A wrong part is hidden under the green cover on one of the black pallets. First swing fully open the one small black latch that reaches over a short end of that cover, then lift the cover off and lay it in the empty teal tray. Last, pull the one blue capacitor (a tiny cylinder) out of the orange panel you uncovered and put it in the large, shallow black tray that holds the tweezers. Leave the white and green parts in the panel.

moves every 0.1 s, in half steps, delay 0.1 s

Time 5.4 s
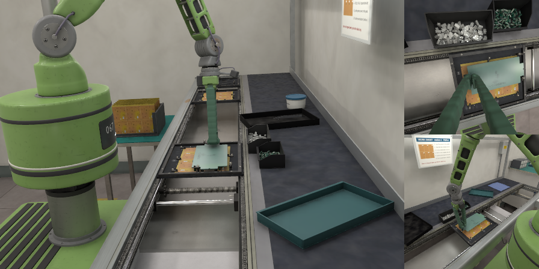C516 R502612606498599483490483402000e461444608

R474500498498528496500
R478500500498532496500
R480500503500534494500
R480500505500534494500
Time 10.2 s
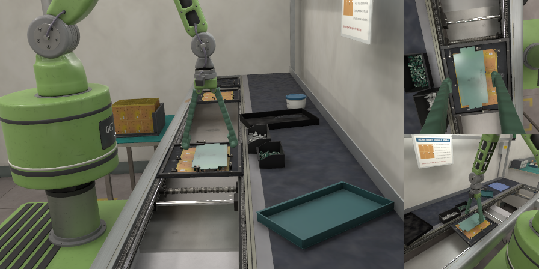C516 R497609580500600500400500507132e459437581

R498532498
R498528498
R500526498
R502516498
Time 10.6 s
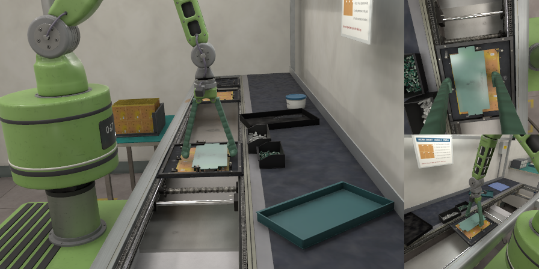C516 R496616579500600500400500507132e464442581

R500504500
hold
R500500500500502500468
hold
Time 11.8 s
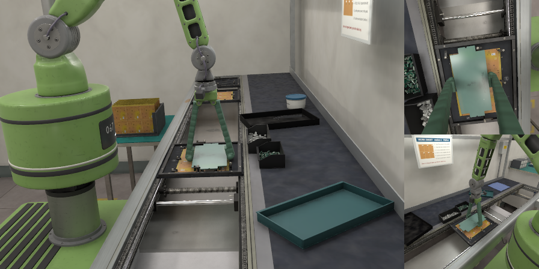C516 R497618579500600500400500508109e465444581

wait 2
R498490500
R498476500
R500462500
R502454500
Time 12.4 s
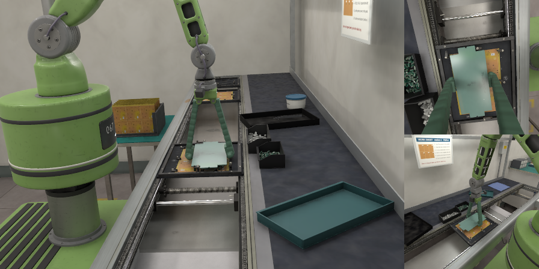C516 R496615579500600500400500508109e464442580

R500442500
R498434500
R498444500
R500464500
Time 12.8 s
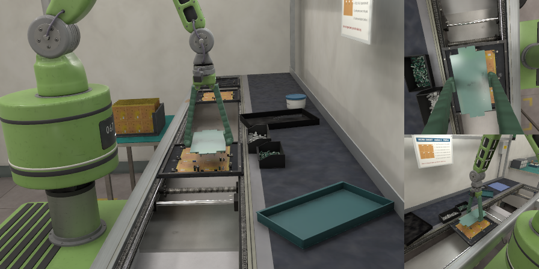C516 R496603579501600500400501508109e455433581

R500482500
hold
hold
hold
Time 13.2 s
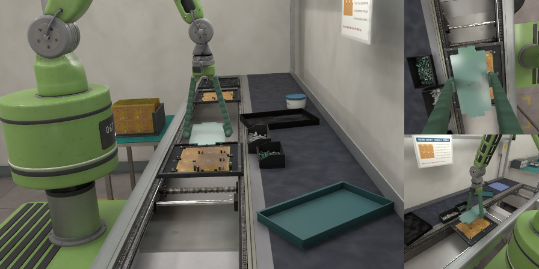C516 R496598579500600500400500508109e451430581

R509494487500504500500
R518486467500508500500
R532482444500514500500
R543480427500520500500
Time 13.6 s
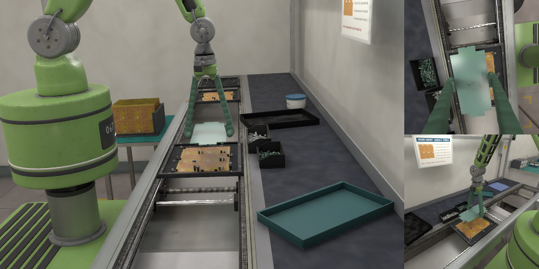C516 R498597576500600500401500511109e451430579

R550484415500522500500
R553490407498524498500
R555496404496524498500
R557496404496524500500
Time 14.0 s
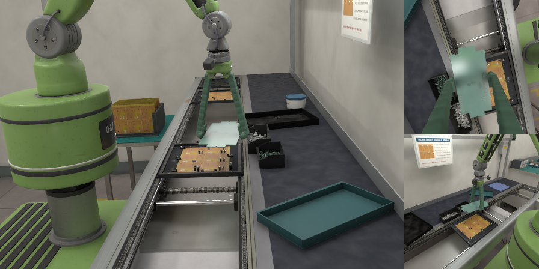C516 R509594559500600501404500527109e453433569

R555498406498524500500
R553498407498524498500
R553498405498524498500
R555500406498524498500
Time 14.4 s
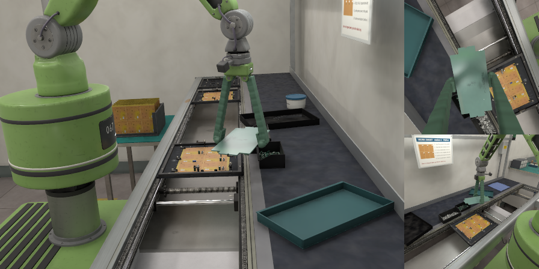C516 R521593538500600501410499544109e459441558

R555500406498524498500
R555496406496524498500
R555498406496522498500
R553502403496522498500
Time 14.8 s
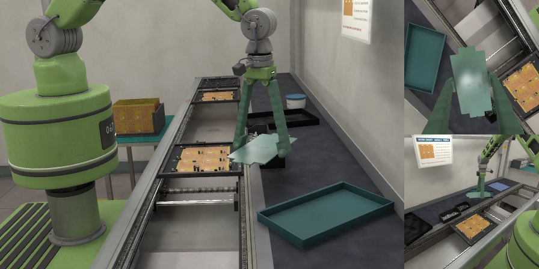C516 R533593517500600501420499560109e464452548

R553502403494524494500
R555500404489526489500
R553504403485528487500
R553508405485528487500
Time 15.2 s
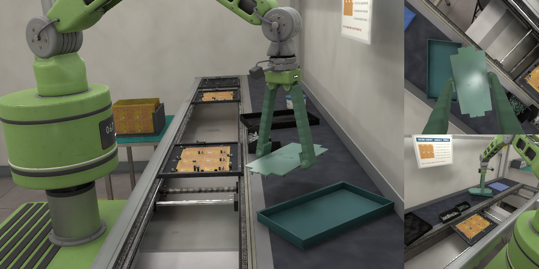C516 R543593499501600499431502572109e468466538

R550514409485526487500
R548520417483524489500
R538532439487516491500
R529540458
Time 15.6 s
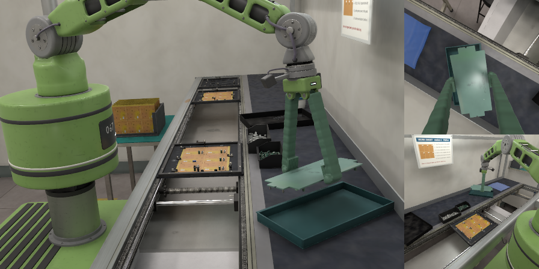C516 R556596477508599487450516585109e472481533

R520538473
R511530485498500498500
R505516492
R502504498
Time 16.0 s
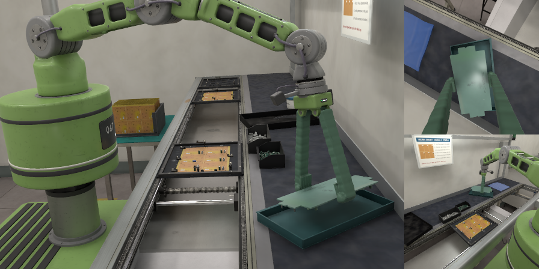C516 R560604470509598484452519586109e474494530

hold
hold
hold
R498510494
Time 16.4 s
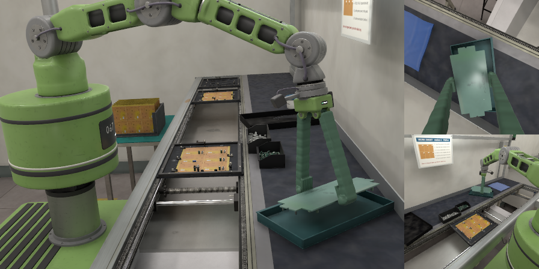C516 R560605470510598483453520586109e474495530

R497522488
R497530488
R498528494500502498500
R500522498
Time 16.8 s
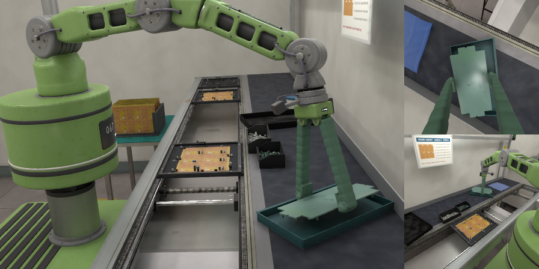C516 R560609468510598484452519586109e474499529

R500518500500500500514
R500510500500500500509
hold
hold
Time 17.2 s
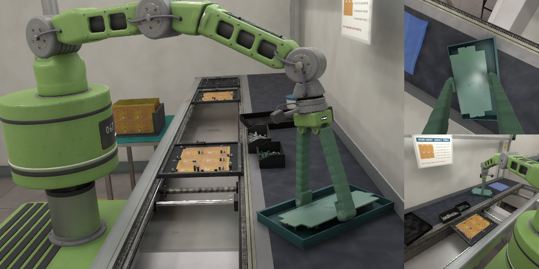C516 R560613468510598484453519586109e474502529

hold
hold
hold
hold
R502484502
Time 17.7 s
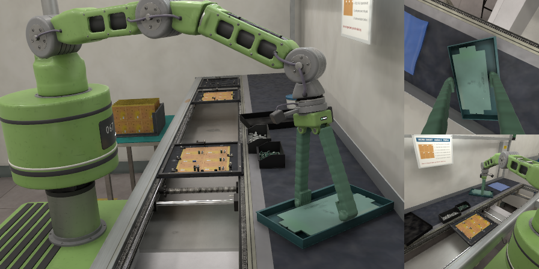C516 R560613467510598484453519586118e474501529

R502466502
R502444500500496500500
R498432500500494502460
R487424517502488502460
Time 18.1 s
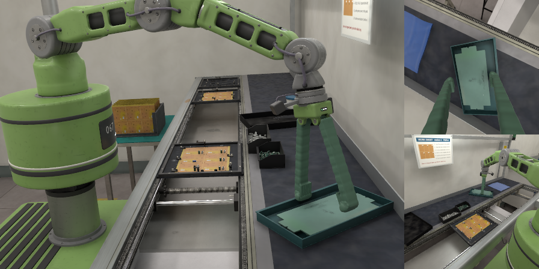C516 R560606468511598483452520586118e474496529

R471424540502484504460
R454444563502482504500
R442472580504482504460
R436490588506482506460
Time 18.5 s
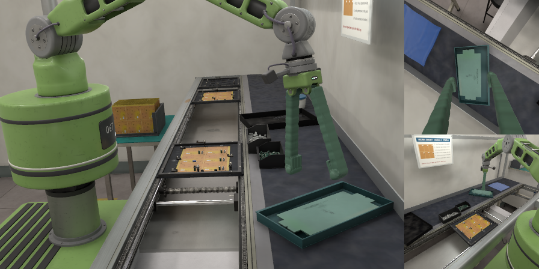C516 R556592473511598484445519581107e469473533

R434496590506482506460
R433502592504482506460
R433506594504480506460
R435508594505480508460
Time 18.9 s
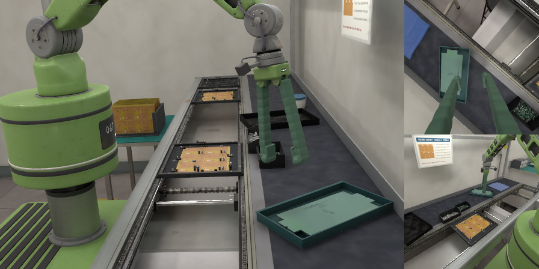C516 R540590495511599487432517571067e462453542

R437508592505480508468
R439508592506478506500
R437508592506478506500
R438508590504478506500
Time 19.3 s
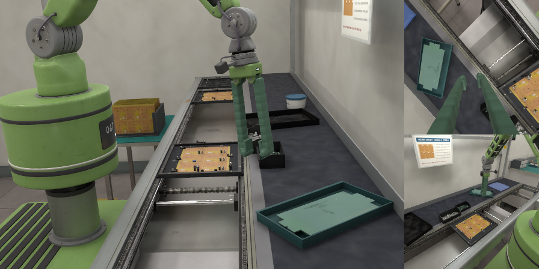C516 R526591515509599491421513560031e456442551

R438506588504478506500
R436504590506478506500
R434508590506478506500
R436510590506478506500
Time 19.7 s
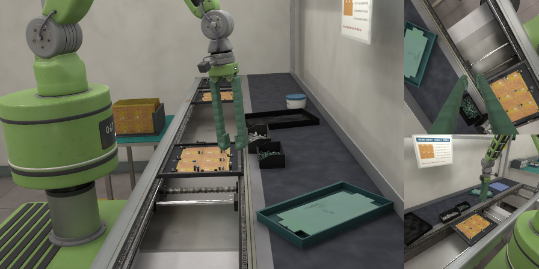C516 R512592535507600494411509546026e451434560

R436508590504480506500
R436512588504480506500
R436518588506478506500
R444528578506478504500
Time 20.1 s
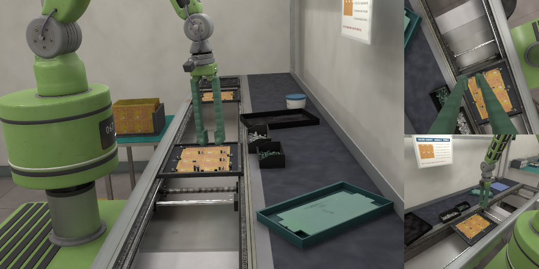C516 R499594552505600496406506533026e447428568

R453536565504480504500
R464546552504482504500
R471550540504484504500
R480542527504490502500
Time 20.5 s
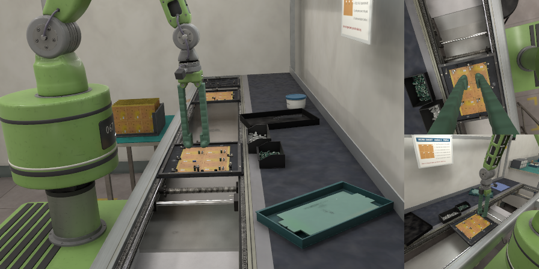C516 R486602569502600498401502516026e450430575

R487530515504494502500
R493516508502496502500
R500504502
hold
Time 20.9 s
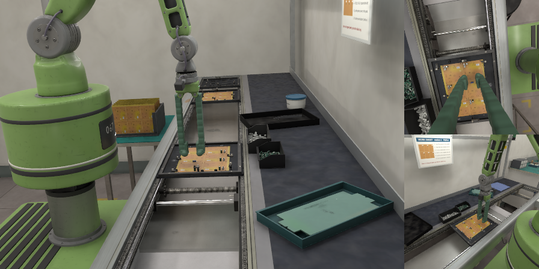C516 R483609572500600500400500510026e455434576

hold
hold
hold
R510506505
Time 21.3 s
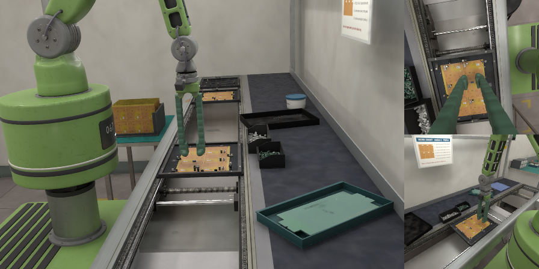C516 R483609572500600500400500510026e455434576

R519514509
R525518514
R525518512
R515518509
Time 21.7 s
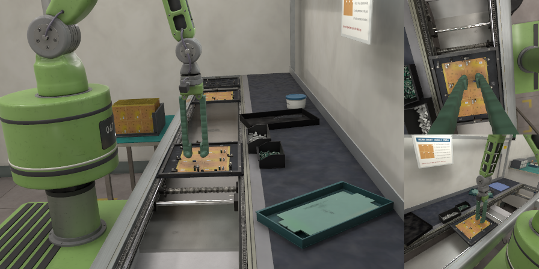C516 R487612574500600500400500510026e458437577

R508518505
R502516502
R500514500
hold
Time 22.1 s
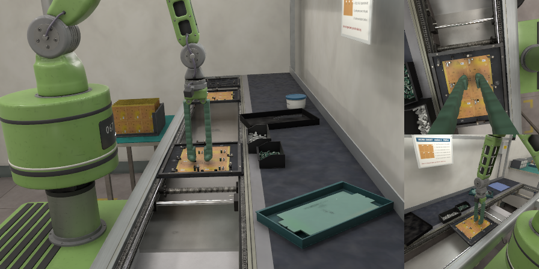C516 R489615575500600500400500510026e462440578

R500506500
R502506504
R501506508
R503506510
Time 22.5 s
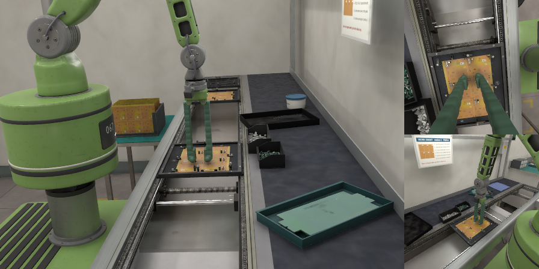C516 R489616576500600500400500510026e462441578

R503506510
hold
hold
R500500502
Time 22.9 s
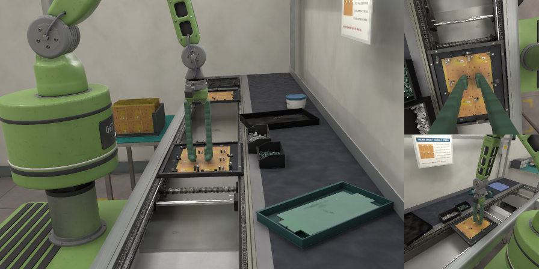C516 R489616578499600500400499510026e462441579

R498494502
R488492499
R480492499
R476496498
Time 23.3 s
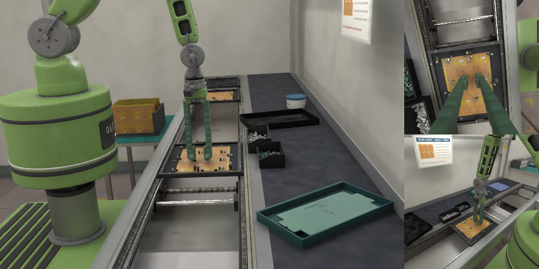C516 R489615578500600500400500510026e461440579

R478498498
hold
R496500500
hold
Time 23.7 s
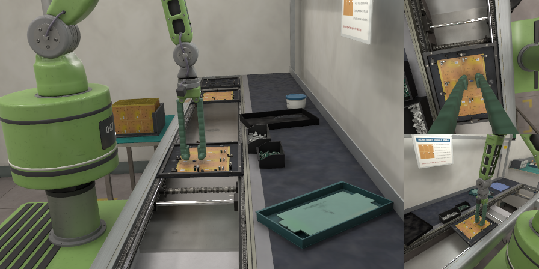C516 R484614577501600500400501510026e460438579

R500500500
hold
hold
R500508502
R498514502
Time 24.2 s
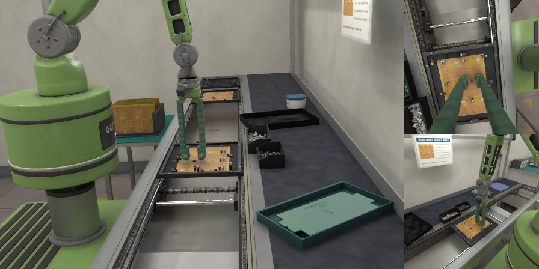C516 R484614577500600500400500510026e460438579

R498516502
R498514500
R500508500
R500506500500500500490
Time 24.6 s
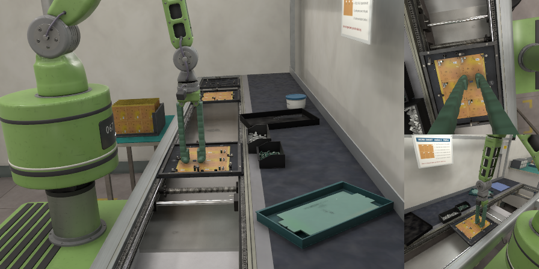C516 R483617578500600500400500510026e462440579

R500506500500500500490
R500506500500500500490
hold
R500506500500500500490
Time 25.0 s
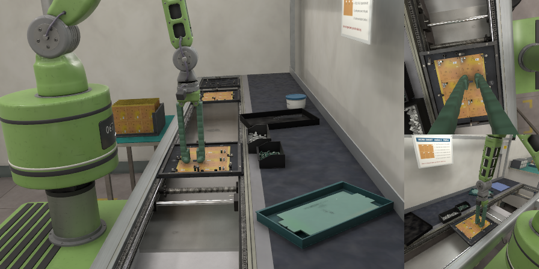C516 R483617578500600500400500510017e462440579

R500506500500500500492
hold
hold
hold
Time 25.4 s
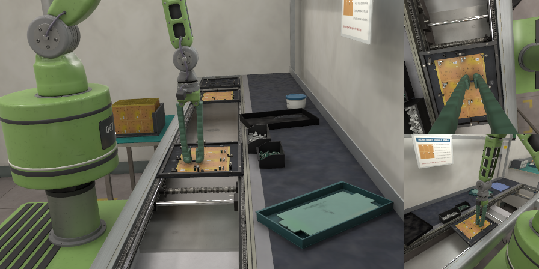C516 R483617578500600500400500510012e462440579

hold
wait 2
R500496500
R500486500
R500472498
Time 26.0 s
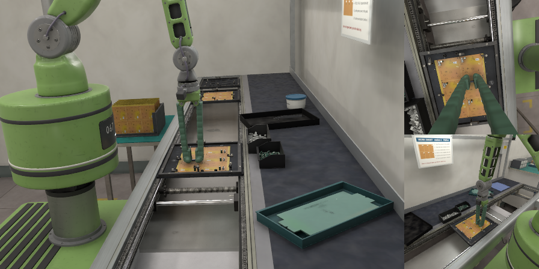C516 R483617578500600500400500510011e462440579

R500462498
R500462500
R500470500
R500484500
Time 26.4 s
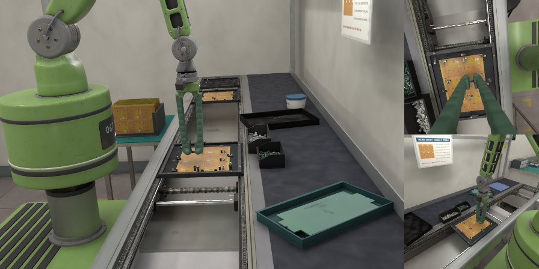C516 R483609578501600500400501510011e456434579

hold
hold
hold
R506486506
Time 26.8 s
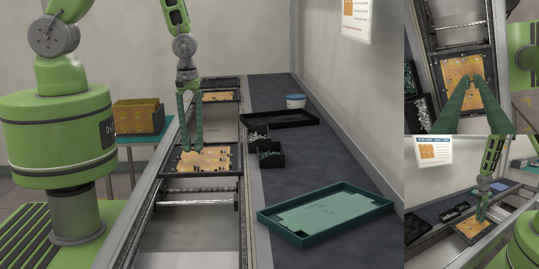C516 R483608578500600500400500510011e454433579

R511472515
R520452527
R531440540
R546448559
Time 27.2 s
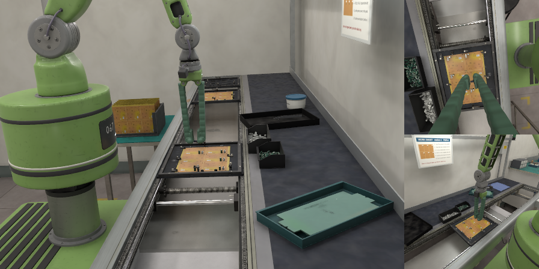C516 R486602581501600500400501510011e450429582

R555464572
R563480579
R565492581
R567498581
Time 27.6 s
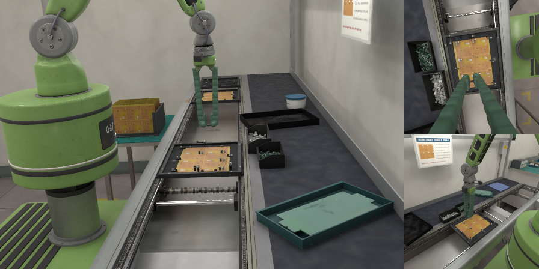C516 R499592598500600499400500510011e448428590

R567500581
R565500581
R566502583
R567504581
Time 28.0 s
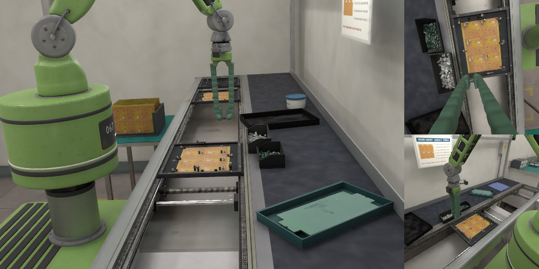C516 R513592616500600499400500510011e454435600

R565506581
R565504581
R567506581
R567508581
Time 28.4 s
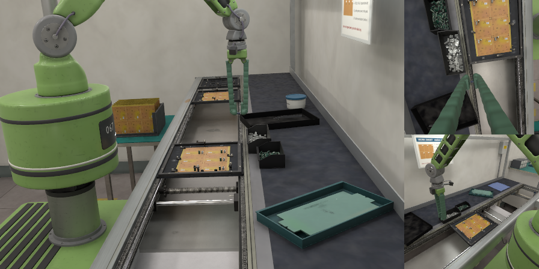C516 R526593632499600499400499510011e461444609

R567510581
R567508579
R565510577
R556520566
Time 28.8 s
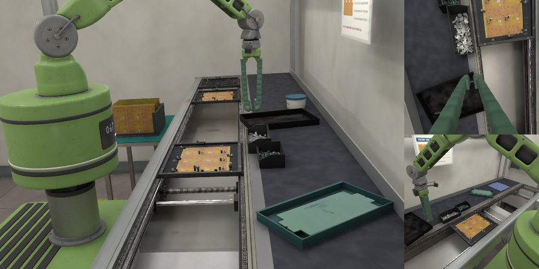C516 R540595649499600499400499510011e468459619

R544532555
R535540545
R530544534
R520538523
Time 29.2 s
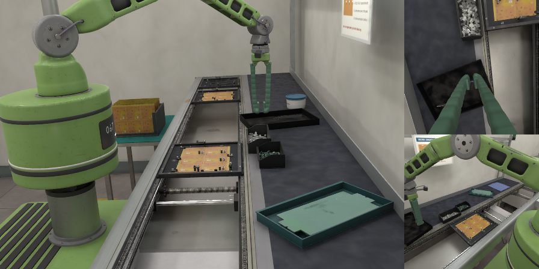C516 R550601662499600499400499510011e474476625

R513528515
R507514509
hold
hold
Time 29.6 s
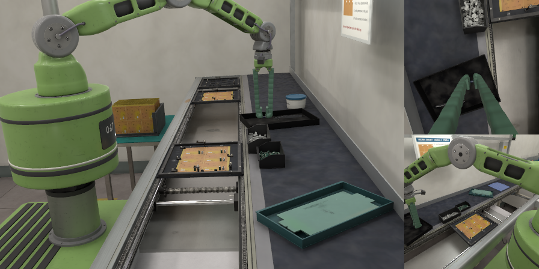C516 R554607666500600500400500510011e476484628

hold
R500514500
R500526500
R500530500
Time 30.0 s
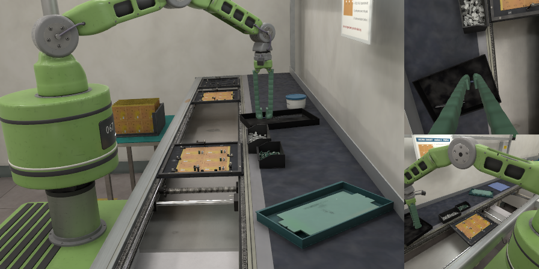C516 R554609666500600500400500510011e476484628

R500524500
R498520502
R498516502500500500513
R500508502
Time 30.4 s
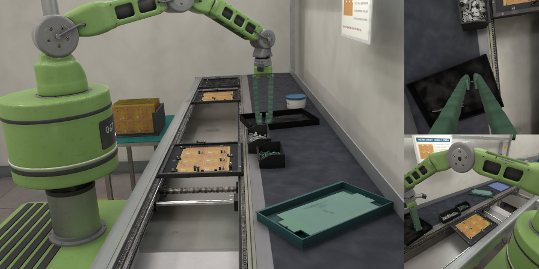C516 R553614666500600500400500510011e477488628

R500502500
hold
hold
hold
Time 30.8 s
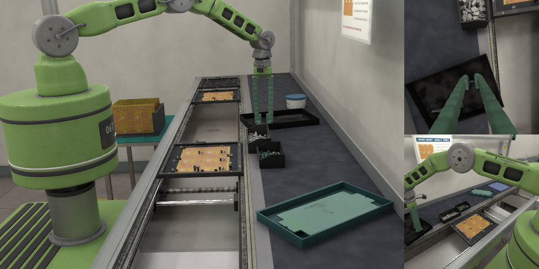C516 R553615666500600500400500510022e477488628

hold
hold
R500490498
R498474498500500500526
R496460498
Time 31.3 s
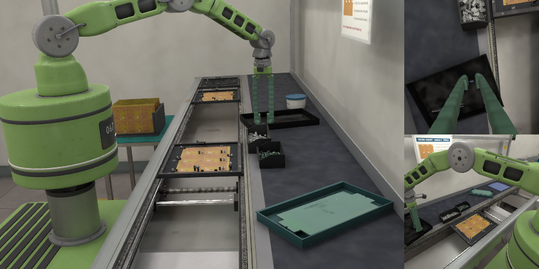C516 R553614666500600500400500510024e477488628

R492452497
R486440493
R481430491
R477426490
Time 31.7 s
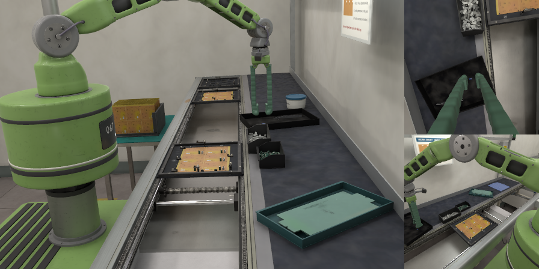C516 R551601665501600501400501510030e474478627

R477434490
R482452493
R488470495
R494488498
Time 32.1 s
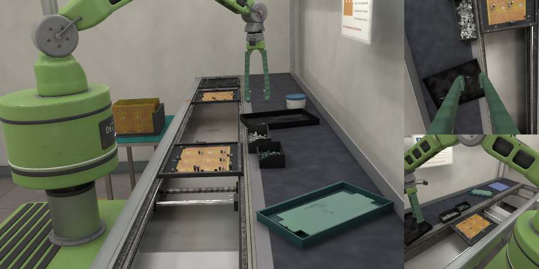C516 R547589663501600501400501510050e469465625

hold
hold
hold
R500498500
